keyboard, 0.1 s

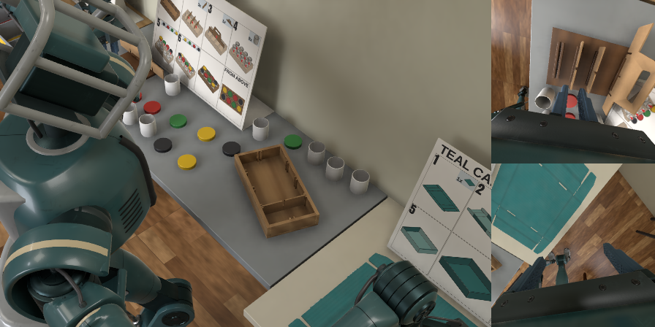R 201 861 399, 0 100 0, 8 0 -100, 110. L -366 1027 1369, 0 100 0, 75 0 66, 19. Base. Camera 1124, 1 73 69, 100 -1 0

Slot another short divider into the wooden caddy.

L> a6 f5 w6
